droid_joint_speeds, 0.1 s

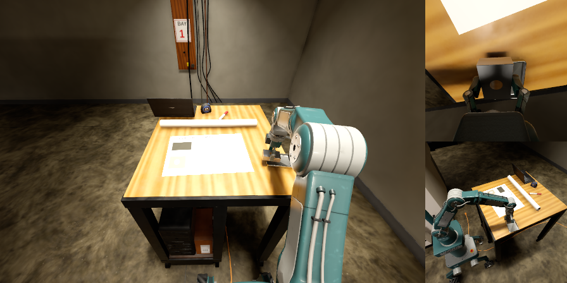R joints 14 33 83 1 65 -92, 569 -129 57, -1 1 -100, 98 -21 -2, 50. Base. Head -1 39. Camera 28 153 579, 78 -2 -63, -2 -100 0

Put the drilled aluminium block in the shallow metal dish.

[0.17, 0.19, -0.26, 0.01, 0.10, -0.28, 0.54, 0.000, 0.000, 0.00, 0.00, 0.00]
